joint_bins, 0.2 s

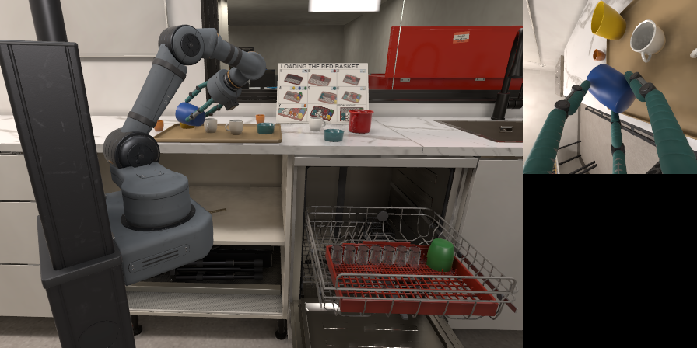R joints -91 84 26 84 19 112 58, 347 437 802, -32 79 -52, 90 9 -42, 77. Torso joints 591. Base. Camera -113 -624 958, 55 77 -33, 81 -58 0

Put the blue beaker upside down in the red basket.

134 132 124 131 120 138 117 134 128 128 128 128
